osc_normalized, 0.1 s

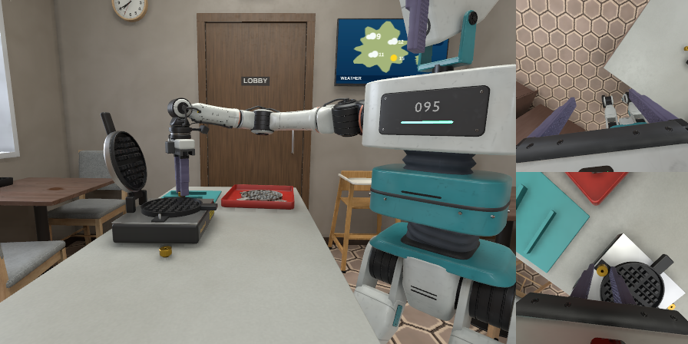R 405 -611 89, 0 -1 -100, 18 98 -1, 38. L 475 157 387, 0 0 -100, 0 -100 0, 128. Base. Camera 829 217 290, -67 -73 -15, -74 67 1

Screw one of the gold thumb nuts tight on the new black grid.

[-0.005, 0.004, -0.003, -0.001, 0.000, 0.299, 0.41, 0.000, 0.000, 0.000, 0.000, 0.000, 0.000, -1.00, 0.000, 0.000, 0.000]
